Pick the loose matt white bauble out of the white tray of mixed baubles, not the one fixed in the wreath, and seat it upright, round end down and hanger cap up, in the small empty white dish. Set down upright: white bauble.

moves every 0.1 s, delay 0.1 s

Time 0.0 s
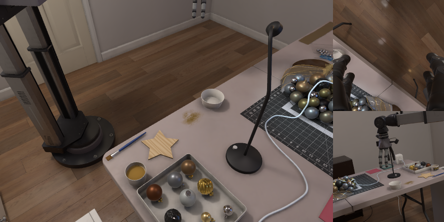C545 R534601512500600500511500599126t518426647i518574647m482574647r482426647e509540514

hold
R499500493500501500500t500506500i500494500m500494500r500506500
R498500482500502500500t500512500i500489500m500489500r500511500
R496500467500504500500i500489500m500489500r500511500
R495500455500506500500t500509499i500489499m500489499r500510499
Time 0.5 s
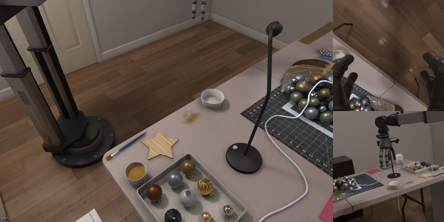C545 R533601507500600500513500599115t518435647i518566647m482566647r482435647e509540511

R494500446500507500500t500506500i500489500m500489500r500511500
R494500444500507500500t500505500i500489500m500489500r500511500
R494500444500507500500t500506500i500488500m500488500r500512500
R494500444499507500500t500507500i500489500m500489500r500511500
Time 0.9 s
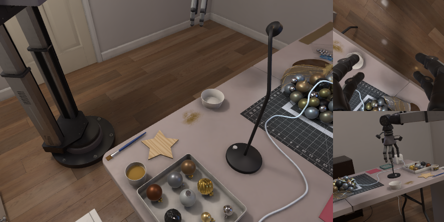C545 R531601486500600500522500597094t518443647i518553647m482553647r482447647e507540494

R494500444499507500500t500508500i500489500m500489500r500511500
R494500444500508500500t500508500i500488500m500488500r500512500
R494500445500508500500t500508500i500488500m500488500r500512500
R493500445499507500500t500509500i500490500m500490500r500510500
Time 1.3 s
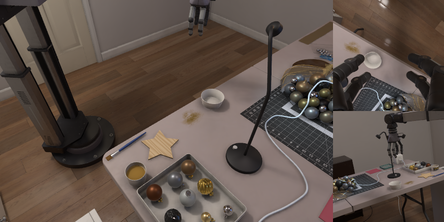C545 R529601463500600501532499595071t518452647i518539647m482539647r482460647e505540474

R493500444499507500500t500509500i500495500m500495500r500505500
R494500444500507500500t500510500i500497500m500497500r500504500
R494500444500507500500t500501500i500497500m500497500
R494500444499507500500t500507499i500486497m500486497r500514497
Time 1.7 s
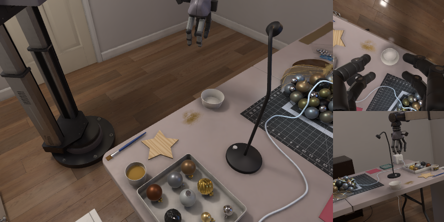C545 R526601441500600501542499591053t518464647i518532647m482532647r482468647e504540454

R494500445499507500500t500503500i500499500m500499500r500501500
R494500446500507500500t500505500
R494500444500508500500t500503500
R494500445500507500500t500502500
